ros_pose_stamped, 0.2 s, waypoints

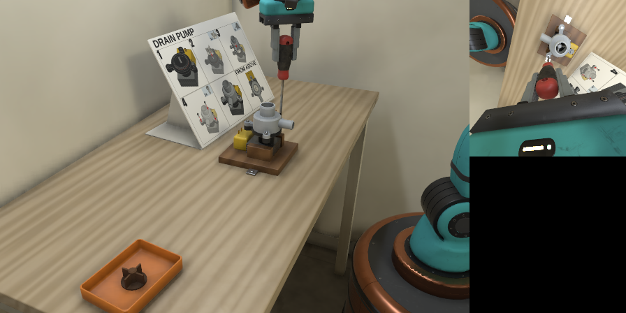R 531 34 250, -1 0 -100, 93 36 0, 32. Camera 508 1040 526, 12 -87 -48, -99 -13 0
pose: {position: {x: 0.5307, y: 0.0341, z: 0.2495}, orientation: {x: -0.565, y: -0.825, z: 0.000, w: 0.003}}
gripper: {position: 0.0316}

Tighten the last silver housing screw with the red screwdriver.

pose: {position: {x: 0.5346, y: 0.0357, z: 0.2475}, orientation: {x: -0.800, y: -0.599, z: 0.002, w: 0.000}}
gripper: {position: 0.0218}
